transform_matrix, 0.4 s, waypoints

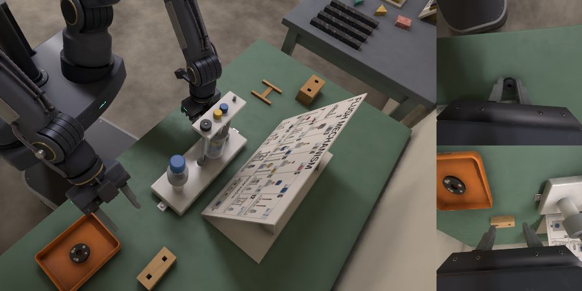R 498 -199 114, 55 -9 -83, 16 99 0, 55. L 472 170 15, 0 0 -100, 32 95 0, 24. Base. Camera 714 -297 758, -17 49 -86, 86 50 11
right matrix: -0.817 0.158 0.555 0.498 0.132 0.987 -0.086 -0.199 -0.561 0.003 -0.828 0.114; gripper: 0.055
left matrix: -0.948 0.319 -0.001 0.472 0.319 0.948 0.003 0.170 0.002 0.003 -1.000 0.015; gripper: 0.024
base: 0.000 0.000 0.000

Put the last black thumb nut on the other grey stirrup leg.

left matrix: -0.999 0.052 0.000 0.473 0.052 0.999 0.003 0.172 0.001 0.003 -1.000 0.083; gripper: 0.016
